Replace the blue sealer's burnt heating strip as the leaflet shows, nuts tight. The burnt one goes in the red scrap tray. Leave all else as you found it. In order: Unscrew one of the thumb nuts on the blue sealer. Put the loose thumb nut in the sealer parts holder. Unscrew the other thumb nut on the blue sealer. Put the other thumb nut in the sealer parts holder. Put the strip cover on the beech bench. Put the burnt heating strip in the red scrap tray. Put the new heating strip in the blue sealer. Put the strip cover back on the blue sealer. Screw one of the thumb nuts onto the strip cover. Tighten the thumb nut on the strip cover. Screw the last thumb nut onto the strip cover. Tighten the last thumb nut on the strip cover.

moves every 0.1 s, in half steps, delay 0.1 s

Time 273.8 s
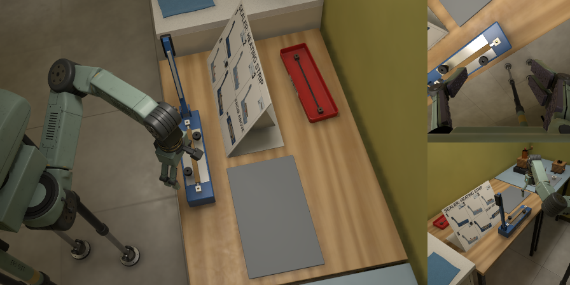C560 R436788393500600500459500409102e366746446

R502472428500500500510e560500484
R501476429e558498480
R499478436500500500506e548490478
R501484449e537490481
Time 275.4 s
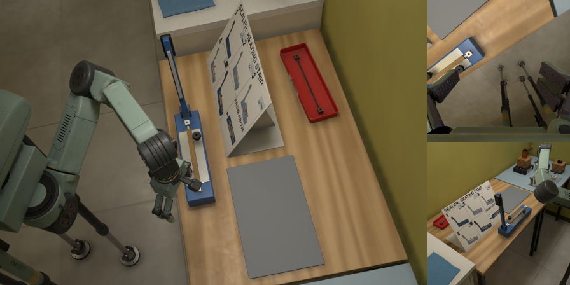C560 R437779369500600500459500409120e384741438

done
